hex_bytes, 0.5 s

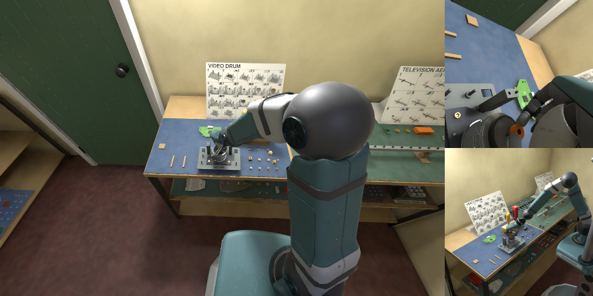R -13 635 482, 11 99 9, -54 -2 84, 5, tips 18 32 107, 18 60 108, 6 44 66. Base. Head 10 53. Camera 729, 0 80 60, 100 0 0

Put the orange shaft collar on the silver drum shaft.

817806853800800800FBA800800800800800800800800800800800800800800
